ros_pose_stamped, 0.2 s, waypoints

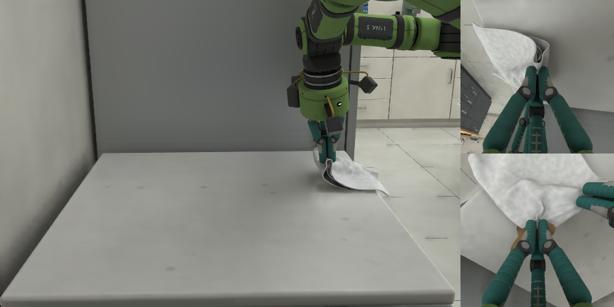R 488 149 909, -18 15 -97, -63 74 23, 5. L 440 208 911, 7 -27 -96, 33 92 -23, 5. Camera -81 1005 1199, 66 -69 -29, -72 -69 0
right_pose: {position: {x: 0.4880, y: 0.1488, z: 0.9091}, orientation: {x: 0.345, y: -0.931, z: -0.101, w: 0.059}}
right_gripper: {position: 0.0046}
left_pose: {position: {x: 0.4399, y: 0.2084, z: 0.9106}, orientation: {x: 0.159, y: 0.977, z: -0.128, w: 0.055}}
left_gripper: {position: 0.0045}

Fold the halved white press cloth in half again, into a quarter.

right_pose: {position: {x: 0.5327, y: 0.1846, z: 0.8872}, orientation: {x: 0.353, y: -0.923, z: -0.144, w: -0.062}}
right_gripper: {position: 0.0000}
left_pose: {position: {x: 0.4835, y: 0.2463, z: 0.8875}, orientation: {x: 0.161, y: 0.979, z: -0.101, w: 0.074}}
left_gripper: {position: 0.0000}
